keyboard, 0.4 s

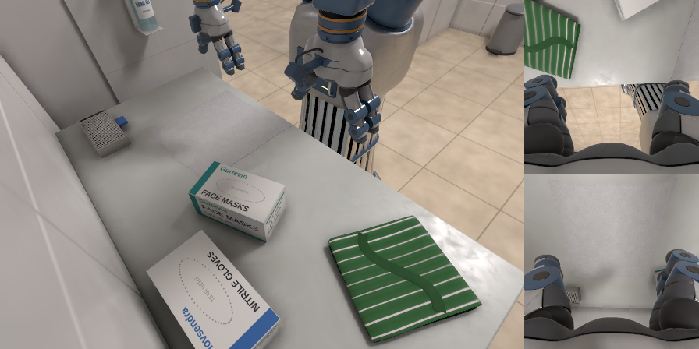R -137 326 688, 0 100 0, 65 0 -76, 115, tips 0 -72 116, 15 70 117, -15 70 117. L 90 283 386, 0 100 0, -65 0 76, 115, tips 0 72 116, 15 -71 117, -15 -71 117. Camera 537, -6 75 66, 100 8 0

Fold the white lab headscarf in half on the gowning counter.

R> a12 f10 w6 e9 x13 thumb 0 11 0 index 0 -12 0 middle 0 -12 0 L> a18 f14 w17 e8 x13 thumb 0 -12 0 index 0 12 0 middle 0 12 0
